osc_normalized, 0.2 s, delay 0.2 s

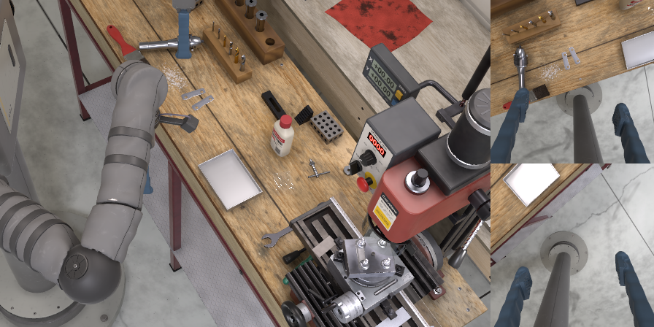R 384 -159 256, 0 0 -100, 0 -100 0, 124. L 463 164 284, 0 0 -100, 0 -100 0, 124. Camera 454 -928 1543, 9 51 -86, 100 -5 8

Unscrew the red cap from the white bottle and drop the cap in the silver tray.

[0.102, 0.059, -0.049, 0.013, -0.062, 0.027, -0.87, 0.079, -0.040, -0.019, 0.000, 0.001, 0.042, -0.66]
